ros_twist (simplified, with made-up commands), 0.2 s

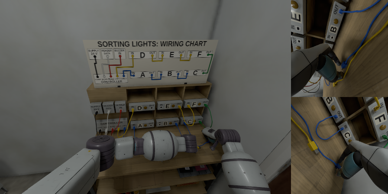R 705 -484 22, 17 -40 -90, 95 30 5, 13, tips 21 34 153, 23 82 155, 9 55 93. L 655 -100 20, -2 62 -79, -99 -12 -7, 14, tips 20 -34 153, 23 -82 155, 8 -54 93. Base. Head 0 29. Camera 155 0 696, 88 0 -48, 0 -100 0

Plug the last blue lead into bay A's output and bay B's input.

right_twist: {linear: {x: 0.000, y: 0.000, z: 0.000}, angular: {x: 0.00, y: 0.00, z: 0.00}}
right_gripper: {position: 0.014}
right_thumb: {thumb_x: 0.000, thumb_y: 0.000, thumb_z: 0.000}
right_index: {index_x: 0.000, index_y: 0.000, index_z: 0.000}
right_middle: {middle_x: 0.000, middle_y: 0.000, middle_z: 0.000}
left_twist: {linear: {x: 0.003, y: -0.017, z: 0.003}, angular: {x: 0.00, y: 0.00, z: 0.00}}
left_gripper: {position: 0.014}
left_thumb: {thumb_x: 0.000, thumb_y: 0.000, thumb_z: 0.000}
left_index: {index_x: 0.000, index_y: 0.000, index_z: 0.000}
left_middle: {middle_x: 0.000, middle_y: 0.000, middle_z: 0.000}
cmd_vel: {linear: {x: 0.000, y: 0.000}, angular: {z: 0.00}}
head: {pan: 0.00, tilt: 0.00}
